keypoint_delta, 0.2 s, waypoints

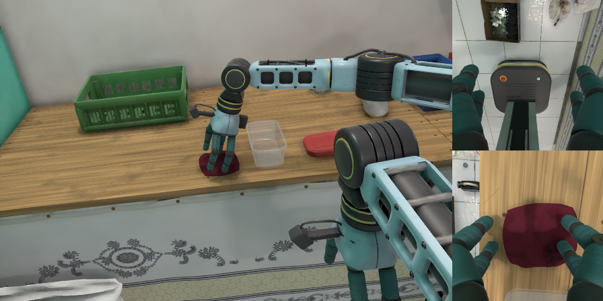R -75 544 860, -32 94 -5, -15 0 99, 80, tips 19 -48 131, 19 48 131, -19 48 131, -19 -48 132. L 137 461 361, 0 100 0, -7 0 100, 112, tips 19 66 131, 19 -66 131, -19 -66 131, -19 66 131. Camera 581, -5 52 85, 100 9 0

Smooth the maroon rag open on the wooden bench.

R497499504508501481498502515t500491500i500509500m500510500r500490500 L500500500500500501500500501
